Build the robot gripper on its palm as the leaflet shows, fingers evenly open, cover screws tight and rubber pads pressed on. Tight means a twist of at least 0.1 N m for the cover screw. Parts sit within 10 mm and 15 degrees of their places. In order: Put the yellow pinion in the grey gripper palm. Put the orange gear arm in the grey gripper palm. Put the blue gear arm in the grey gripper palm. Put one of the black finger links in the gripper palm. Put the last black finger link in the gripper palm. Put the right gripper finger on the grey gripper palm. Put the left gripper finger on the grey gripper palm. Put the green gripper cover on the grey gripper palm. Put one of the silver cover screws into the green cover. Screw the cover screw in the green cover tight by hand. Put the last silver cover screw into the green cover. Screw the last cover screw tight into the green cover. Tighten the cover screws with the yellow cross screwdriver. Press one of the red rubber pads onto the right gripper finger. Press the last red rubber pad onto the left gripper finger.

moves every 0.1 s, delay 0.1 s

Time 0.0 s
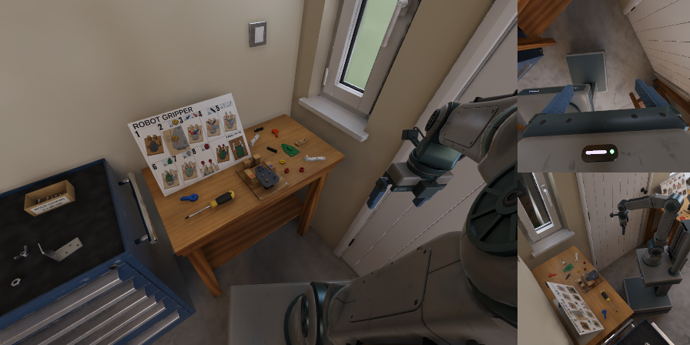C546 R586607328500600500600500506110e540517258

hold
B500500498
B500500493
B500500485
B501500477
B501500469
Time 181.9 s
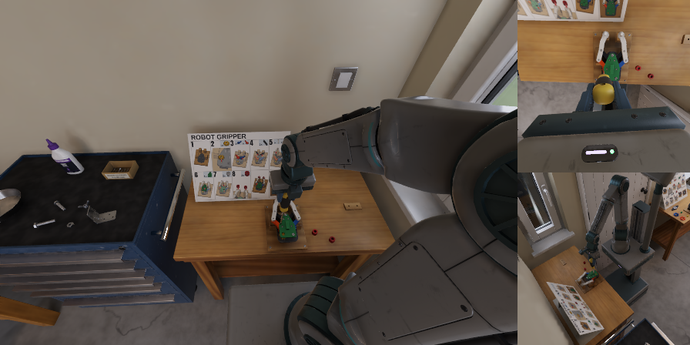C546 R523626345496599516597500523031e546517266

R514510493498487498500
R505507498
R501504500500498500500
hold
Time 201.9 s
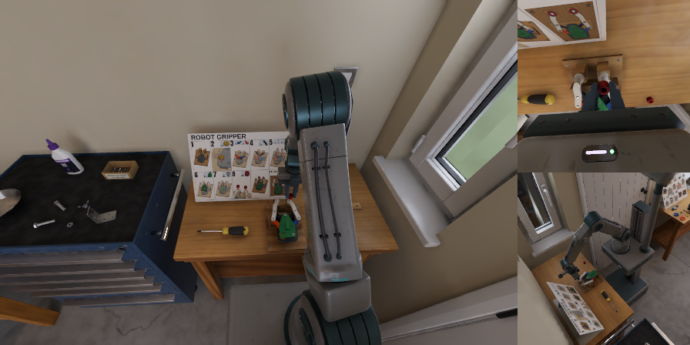C546 R531665377501599483600500505019e523541329

R500501499
R500503499
R499503500
R500502500
R500502500
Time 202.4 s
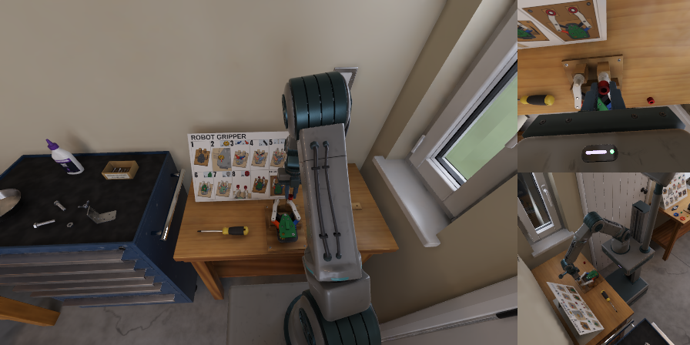C546 R531666377501599483600500505019e523541329

R500503500
R500503500
R500504500
R500505500
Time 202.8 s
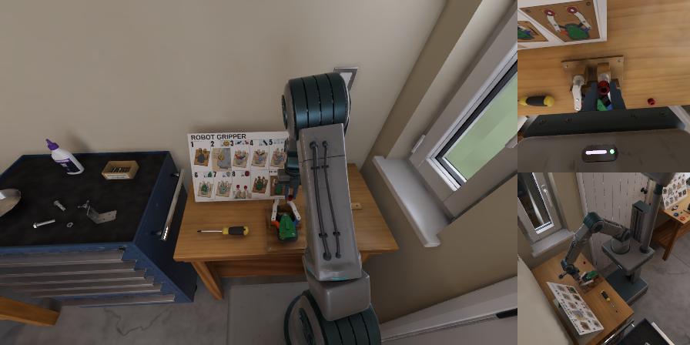C546 R531668377501599483600500505020e523541330

R500505500
R500505500
R500506500
R500506500
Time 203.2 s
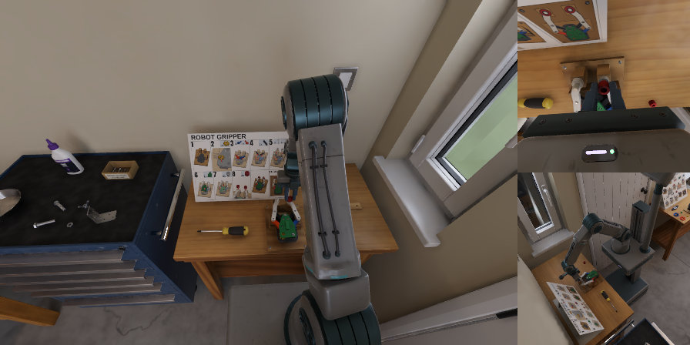C546 R531670377501599483600500505020e523543331

R500506500
R500506500
R500508500
R500509500
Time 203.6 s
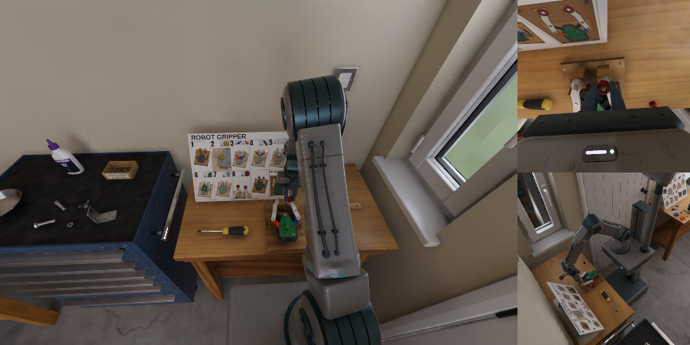C546 R531671377501599483600500505020e523544333

R500509500
hold
hold
R500507500
R500505500
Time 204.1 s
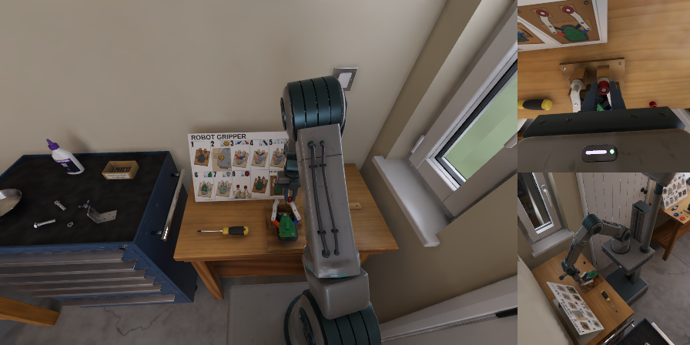C546 R531671377501599483600500505020e523544333

R500503500
R500502500
hold
hold
R500500500
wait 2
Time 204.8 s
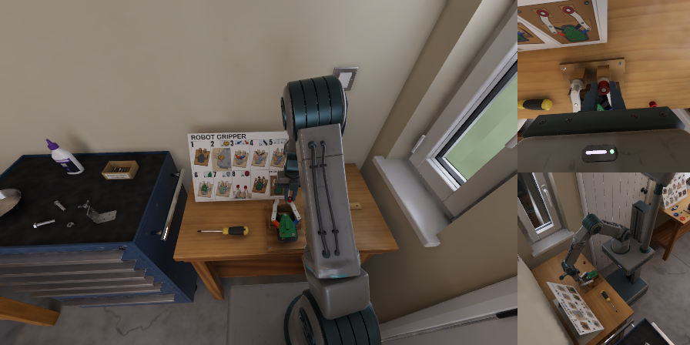C546 R531671377501599483600500505020e523543332

hold
R500500500500500500510
R500500500500500500505
hold
hold
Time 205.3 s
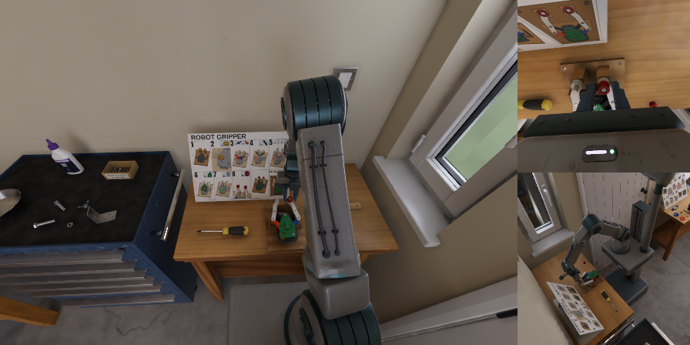C546 R531671377501599483600500505025e523543332

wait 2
R500498500
R501494499
R502487498
R504482496
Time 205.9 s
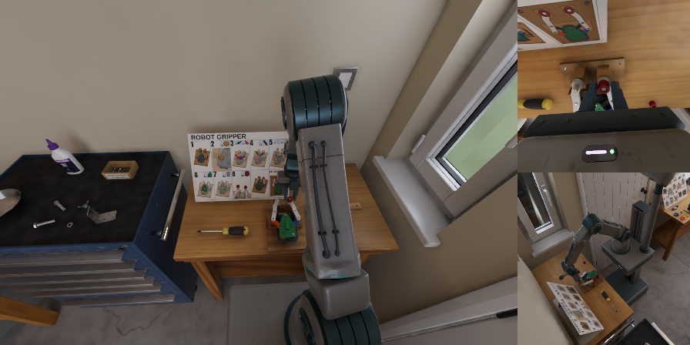C546 R531670377501599483600500505025e523543331

R513486488
R524493479500500500510
R535498469
R542499462
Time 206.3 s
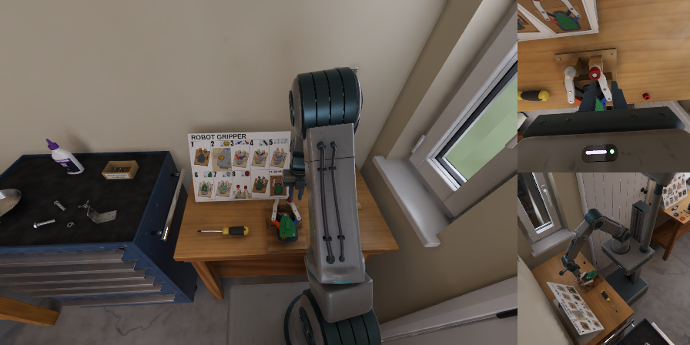C546 R537664372501599483600500505027e527538326

R545500459
R545501459
R544507461
R540515464
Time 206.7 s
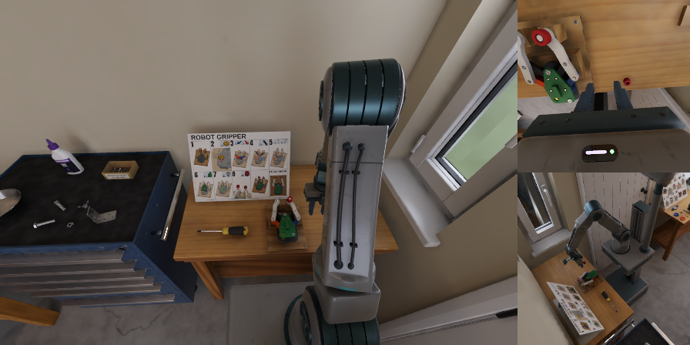C546 R556664355500599483600500505035e536532320

R530527474
R519535483
R509529492
R503517497
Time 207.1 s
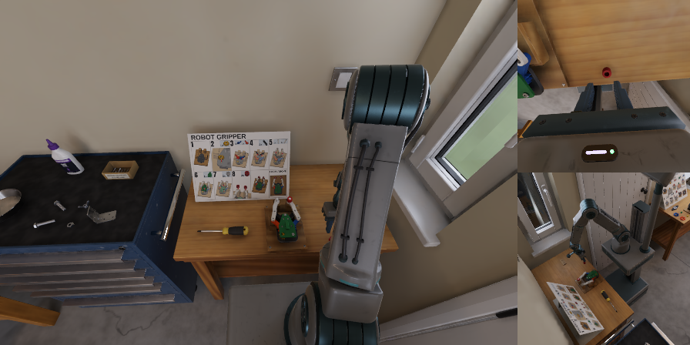C546 R570675343500599483600500505035e547536324

R501507500
hold
R500500500
hold
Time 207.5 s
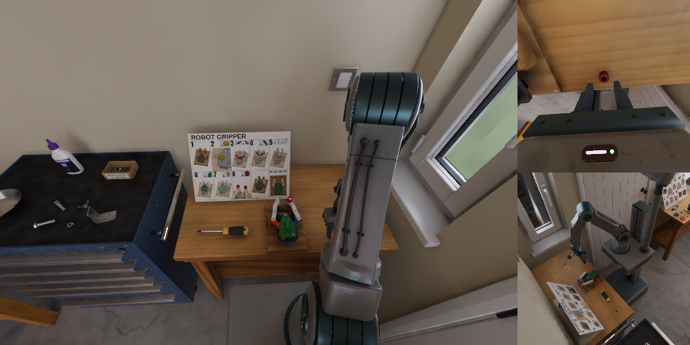C546 R571680342501599483600500505035e549539328

hold
hold
R500501500
R500504501
R501510501
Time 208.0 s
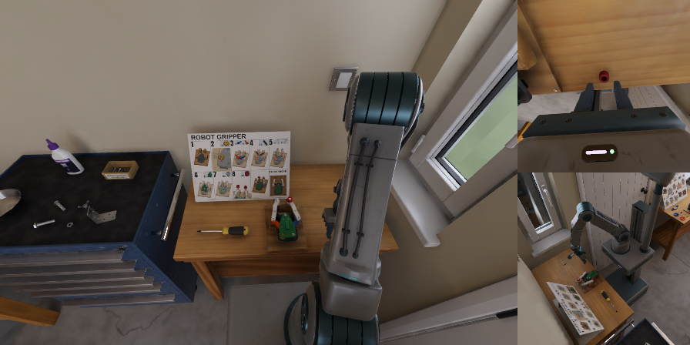C546 R571680342501599483600500505035e549539328

R501515501
R501516500
R500515500
R500510500
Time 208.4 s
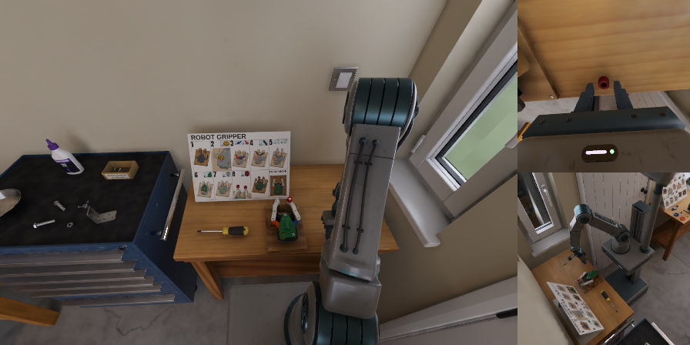C546 R571686342501599483600500505035e551544332

hold
R500501500
R500500500500499500465
R500500500
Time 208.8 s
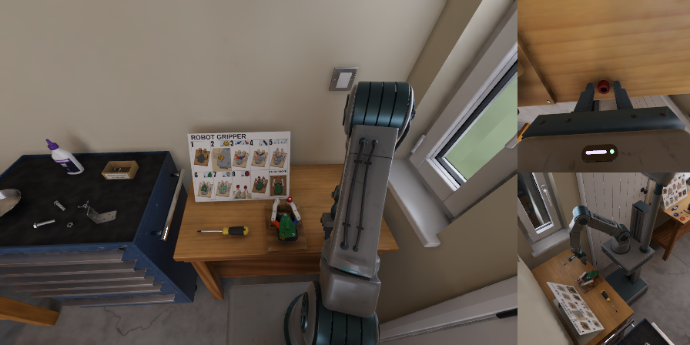C546 R571688342501599483600500505035e552546334

hold
hold
hold
hold
R500495500
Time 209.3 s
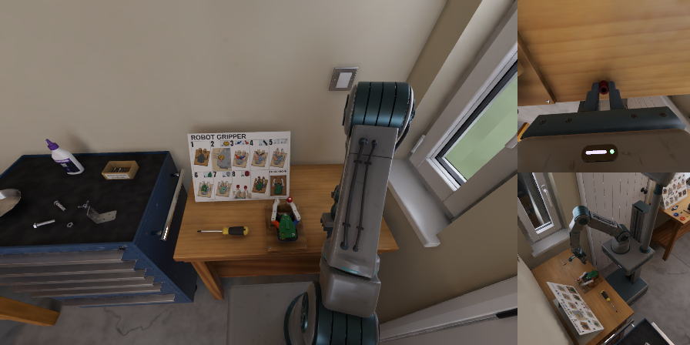C546 R571688342501599483600500506016e552546334

R499488500
R495474501
R489462503
R474458508
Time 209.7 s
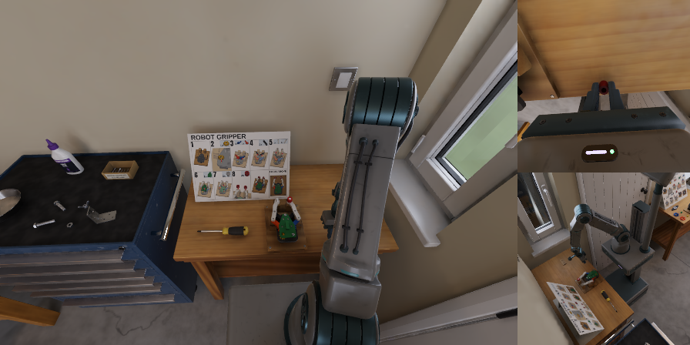C546 R570682342501599483600500506016e549541329

R460462514
R450475521
R446488526
R446496531e469505505
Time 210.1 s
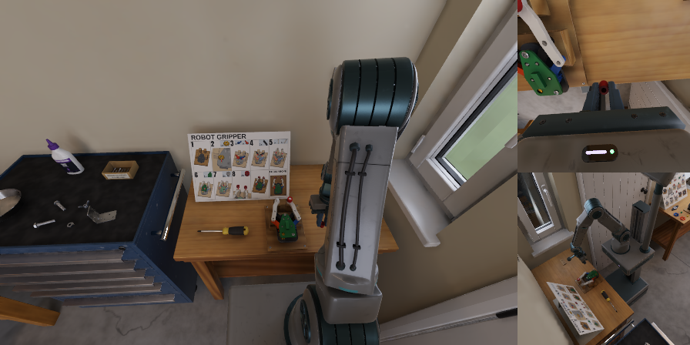C546 R555667349501599483600500506016e536532319

R449499533
R452500536
R456500538
R463501536
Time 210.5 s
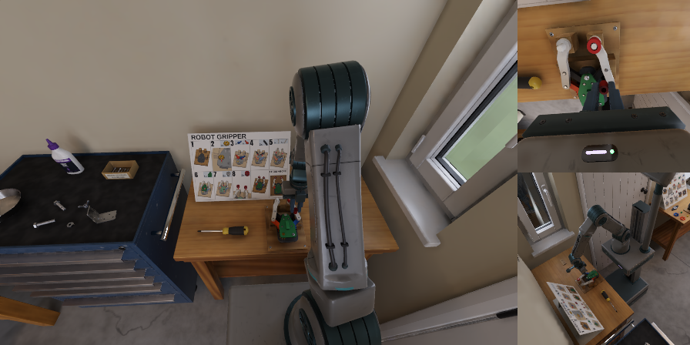C546 R532665362501598483600500506016e524535322

R471501531
R483500520
R492499510
hold
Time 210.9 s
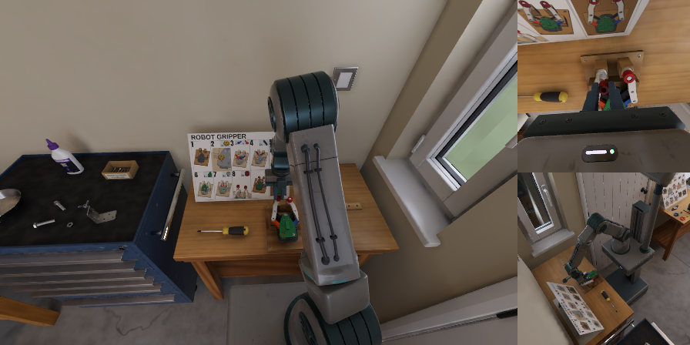C546 R519666375501598483600500506016e517540327

R500500501
hold
hold
hold
hold
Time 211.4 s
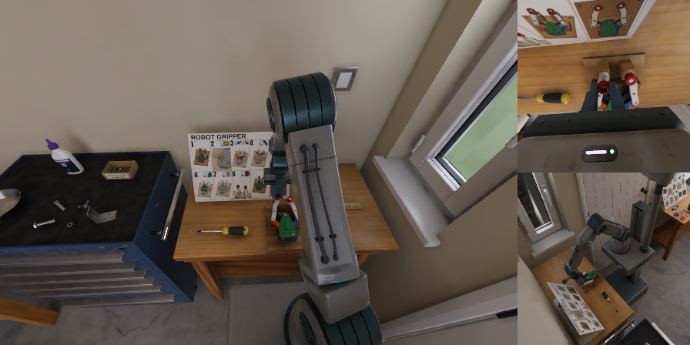C546 R518666376501599483600500506019e517541328

R501501501
hold
R500501500
R500502499
R500503500
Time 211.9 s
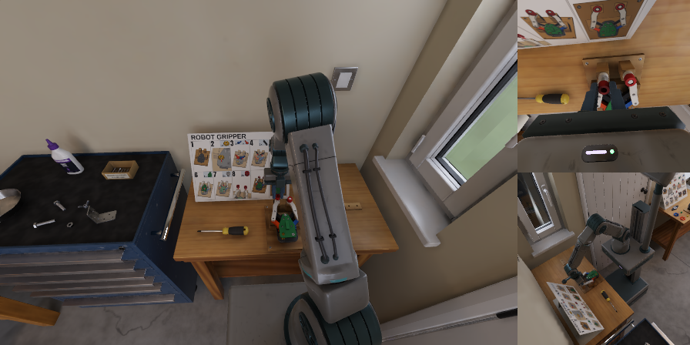C546 R518666376501599483600500506020e517541328

R500503500
R500503500
R500505500
R500506500
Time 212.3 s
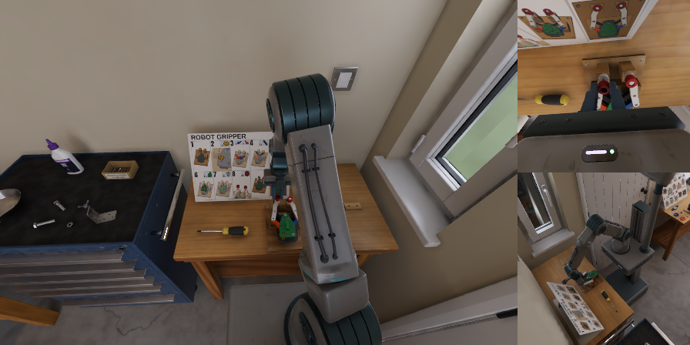C546 R518668376501599483600500506020e517542329

R500506500
R500505500
R500505500
R500506500
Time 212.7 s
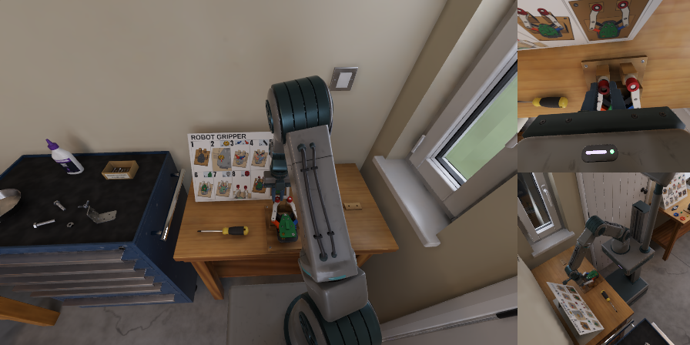C546 R518670376501599483600500506020e517543330

R500505500
R500507500
R500508500
R500508500
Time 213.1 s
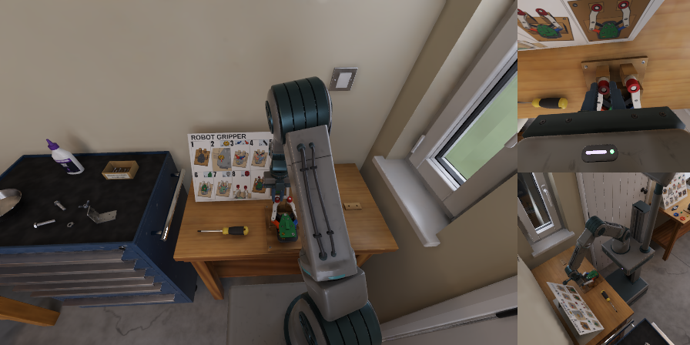C546 R518671377501599483600500506020e517544331

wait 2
R500506500
R500504500
R500503500
R500501500
hold
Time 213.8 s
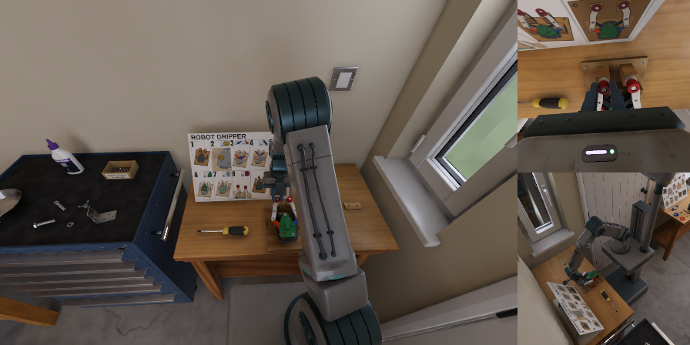C546 R518671376501599483600500506020e517544331

hold
R500501500500501500510
R500501500500501500505
hold
hold
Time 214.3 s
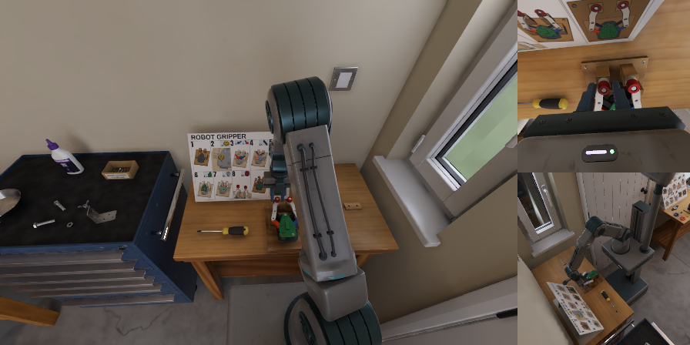C546 R518671376501599483600500505026e517544331

hold
hold
R501495500
R501487499
R500471499
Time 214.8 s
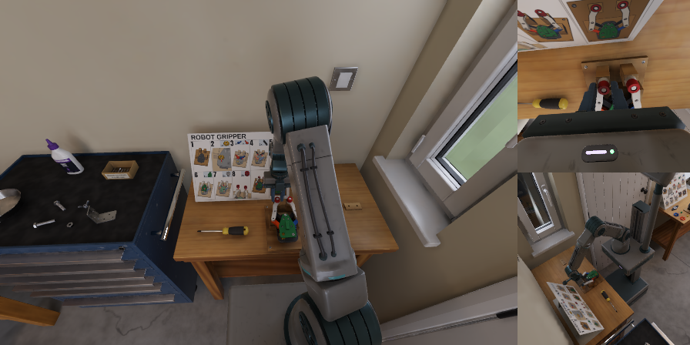C546 R519670376501599483600500505025e517543330

R500456498500499500540
R503448492502499500540
R506447483504500500540
R510454468506500500540
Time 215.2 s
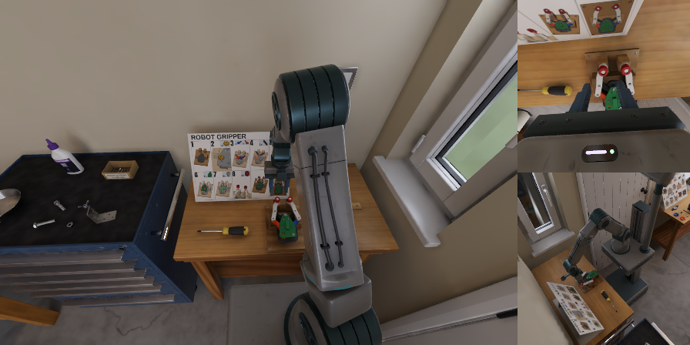C546 R519653375501599484600500506061e520534319

R513464457508500500540
R514480457509500501500
R511493464507500501500
R507499479504500500500
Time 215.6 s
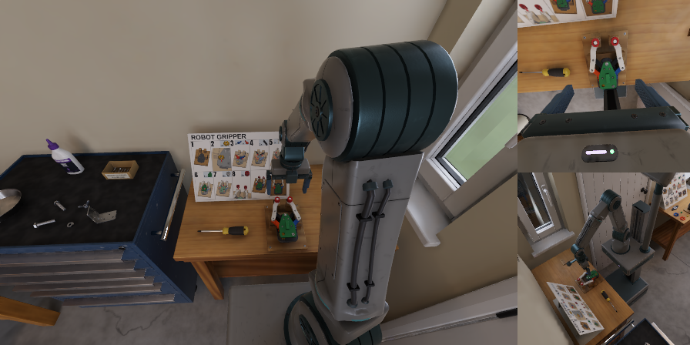C546 R524637359500600496600500506110e528521294

R503500492
hold
hold
R500500500
